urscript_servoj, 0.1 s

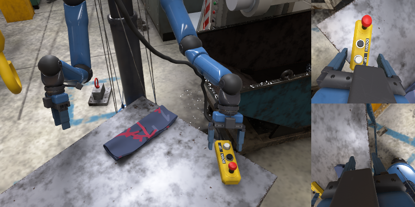R joints 13 26 110 0 -113 43, 595 -329 979, 39 -8 -92, -76 -58 -27, 52. L joints 6 52 47 16 -71 -22, 814 238 920, 49 -20 -85, -26 -96 8, 92. Torso joints 623. Camera 1293 -76 1623, -73 12 -67, 22 97 -6
servoj([0.2198, 0.4572, 1.9281, 0.0068, -1.9758, 0.7456]) # right
rq_move(114) # right
servoj([0.1073, 0.9116, 0.8228, 0.2709, -1.2446, -0.3766]) # left
rq_move(6) # left
set_torso([0.623])

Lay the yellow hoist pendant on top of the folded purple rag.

servoj([0.2195, 0.4574, 1.9272, 0.0065, -1.9754, 0.7458]) # right
servoj([0.1076, 0.9237, 0.7680, 0.2762, -1.2001, -0.3902]) # left
